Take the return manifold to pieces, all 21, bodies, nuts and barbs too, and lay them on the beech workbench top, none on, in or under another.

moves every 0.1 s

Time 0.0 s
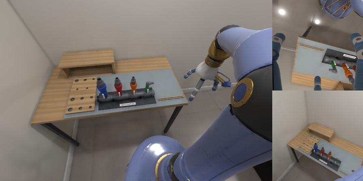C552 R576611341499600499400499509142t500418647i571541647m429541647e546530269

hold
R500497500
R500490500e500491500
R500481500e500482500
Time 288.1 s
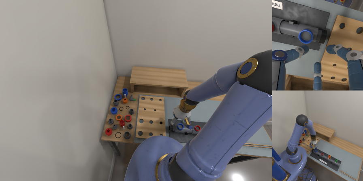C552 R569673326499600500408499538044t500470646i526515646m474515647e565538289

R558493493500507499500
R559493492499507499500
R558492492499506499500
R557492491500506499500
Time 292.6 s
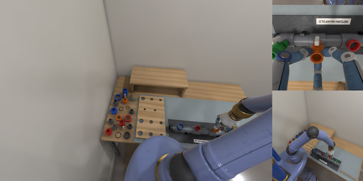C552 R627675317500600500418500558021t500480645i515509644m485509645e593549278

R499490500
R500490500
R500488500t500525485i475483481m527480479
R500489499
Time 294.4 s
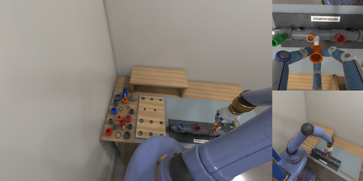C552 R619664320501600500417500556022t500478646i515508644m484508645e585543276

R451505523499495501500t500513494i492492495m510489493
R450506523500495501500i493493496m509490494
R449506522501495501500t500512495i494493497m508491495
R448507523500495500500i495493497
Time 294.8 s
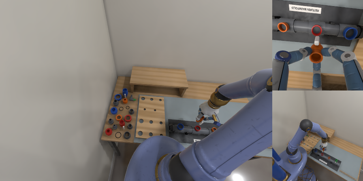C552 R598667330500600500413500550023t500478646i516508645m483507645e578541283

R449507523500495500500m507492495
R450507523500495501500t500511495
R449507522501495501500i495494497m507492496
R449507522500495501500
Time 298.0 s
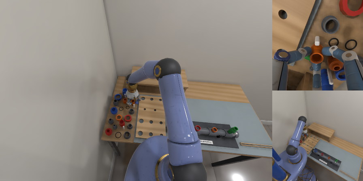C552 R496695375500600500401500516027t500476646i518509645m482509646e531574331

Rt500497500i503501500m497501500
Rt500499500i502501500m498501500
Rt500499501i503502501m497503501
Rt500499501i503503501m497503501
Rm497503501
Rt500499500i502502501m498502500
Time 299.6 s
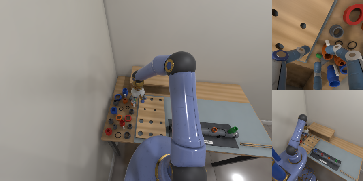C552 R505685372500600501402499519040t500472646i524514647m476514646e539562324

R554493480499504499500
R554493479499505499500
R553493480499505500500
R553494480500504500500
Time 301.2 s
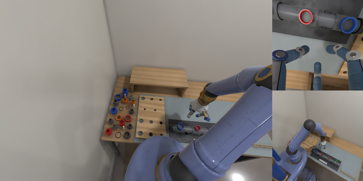C552 R596673336500600500410500544042t500471646i525515647m474515646e581545289

R553493480499505500500
R553494480499505499500
R553494479500505499500
R552493479500504499500
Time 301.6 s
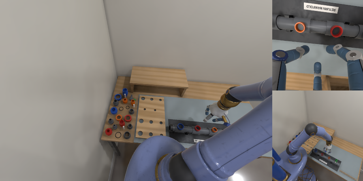C552 R615671329500600500413500549042t500471646i525515647m474515646e589547282

R552493479500504499500
R553494479500505499500
R553494479500505500500
R550495480500504500500
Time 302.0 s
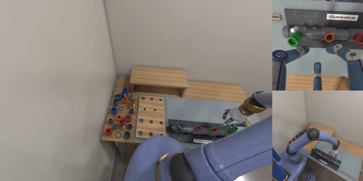C552 R637668320500600500416500554042t500471646i525515647m474515646e597551276

R539503485500503499500
R526510490500502499500
R513509496
R504503499500501499500
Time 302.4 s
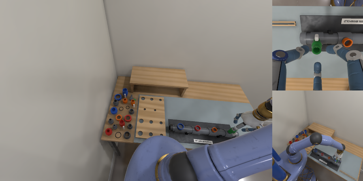C552 R652670315499600500418499558042t500471646i525515647m474515646e603557274

hold
R499500500
R500502500
R500507500
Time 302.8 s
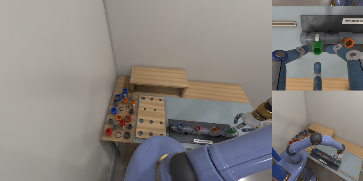C552 R652670314500600500419500558042t500471646i525515647m474515646e603557274

R499512500
R499515500
R500514500
R500509500
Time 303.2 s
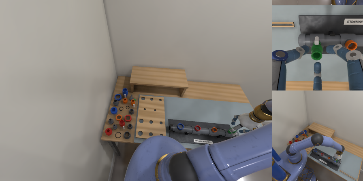C552 R652676314500600500419500558042t500471646i525515647m474515646e605560275

R500503500
hold
Rt500502500i498498500m502499500
Rt500508500i493496500m507496500
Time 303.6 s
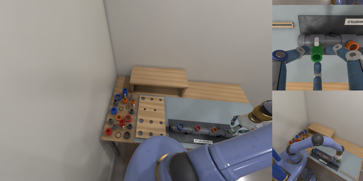C552 R652677314500600500419500558042t500471646i525515647m475515646e606560275

Rt500512500i490494500m510494500
Rt500512500i489494500m510494500
Rt500503499i495497498m504497498
Rt500510494i487493492m513493492
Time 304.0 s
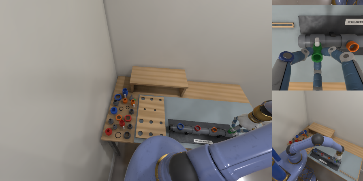C552 R652677314500600500419500558021t500480647i516509646m484509646e605560275

Rt500520488i477487483m523486483
Rt500526484i471483477m529483477
Ri473484479m528483479
Rm527483479
Ri475483480
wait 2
R500496500
R500494500
R500492501
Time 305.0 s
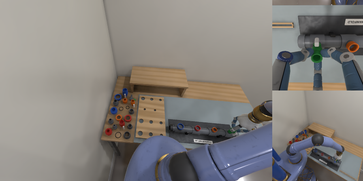C552 R652677314500600500419500558017t500482645i513508644m486509644e605560275

R500490501
R499488499i475483480m526481479
R499490499
R499489500
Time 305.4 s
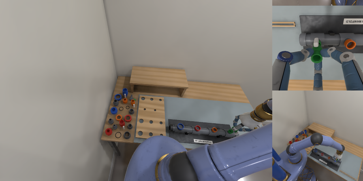C552 R652673314500600500419500558017t500482645i513507644m487509644e604558274

R500489500
R500493500
hold
Rm525480479
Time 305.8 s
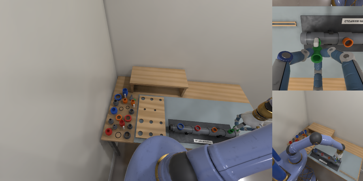C552 R652670314500600500419500558017t500482645i513507644m487509644e603556274

hold
R498499500t500522487i478485483m522481482
R487499503500503500500t500518490i483487488m518484487
R473499507500506500500t500515492i486489491m514485490
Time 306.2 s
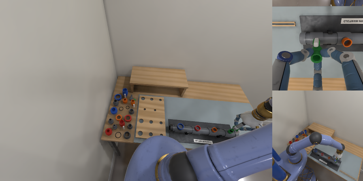C552 R650670315500600500420500559017t500482645i513507644m486508644e601555274

R458499511500509500500t500514494i489491493m512487492
R448499513500511500500t500513494i491492494m510489493e477482509
R443499515500512501500t500512495i492493496m509490494
R442499515500512501500i494494496m508491494
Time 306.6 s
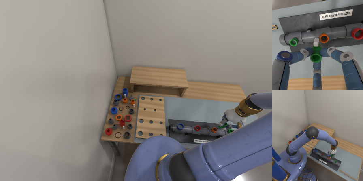C552 R633670319501600500428500569018t500480646i513507644m485507644e592548278

R442500515500512501500t500511495i494494497m507491495
R441500515500512501500i494495497
R442499514500512501500i495495497m507492496
R442499515500512501500
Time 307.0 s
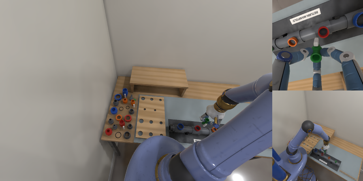C552 R606669326501600500443500582019t500480646i514507645m485507645e580542284

R442499515500512501500
R443499515500512501500i495495497m507492496
R442499515500513501500
R442499515500513501500
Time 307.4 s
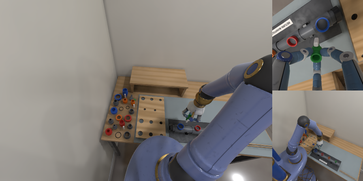C552 R582669332501600500459501591019t500480646i514507645m484507645e567539289

R443500514500512501500i496495497
R442500514500512501500
R442499515500512501500
R442499515501512501500
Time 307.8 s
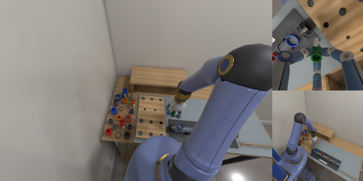C552 R558669338501600499475501597019t500480646i514506645m484507645e555538294

R442499515501513502500
R442499514500513502500
R442500514500512501500
R443500514500512501500
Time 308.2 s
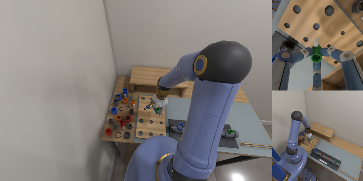C552 R534669344501600500493500600019t500480646i515506645m484507645e544540299

R442499515501513501500
R442499514501512501500t500512495i495497498
R442499514500512501500
R442501514500512501500
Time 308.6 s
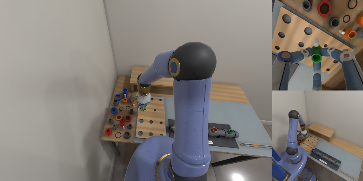C552 R513669349501600500509500600019t500481646i515507645m484508645e531543303

R443506514500512501500
R446514514501512501500
R453527512501510501500
R462539510501508501500
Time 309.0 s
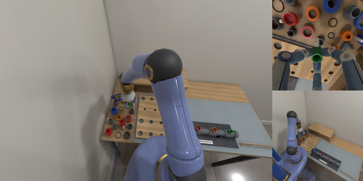C552 R490673355500600500526500596019t500481646i515507645m484508645e517552310

R476546506501505501500
R487546503501503501500e483532521
R495537502e491525517
R500527501
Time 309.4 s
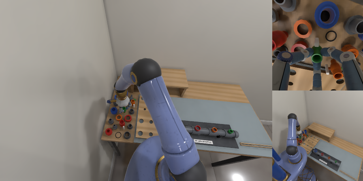C552 R480693358500600500533500594019t500481646i515507645m484508645e509565318

R501514500
R501505500500500500500
Rt500509496m508492495
hold
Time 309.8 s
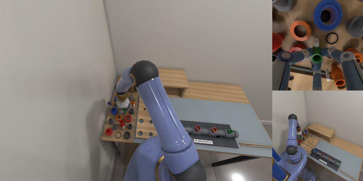C552 R480696358500600500533500594019t500481646i515507645m484508645e508568320

Rt500507497i496497498m506494496
Rt500502499i499499499m502498499
Rt500499500i501500500m499500500
Rt500499500i501501500m499501500
Rt500499500i502501500m498501500
Rt500498500i502501500m498501500
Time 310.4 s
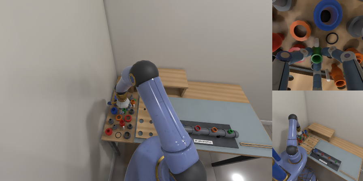C552 R480697358500600500533500594023t500479646i516508645m483509645e508568320

Rt500497500i503502500m497501500
hold
Ri503502500m498501500
Rt500499500i503502501m498502501
Ri503502501
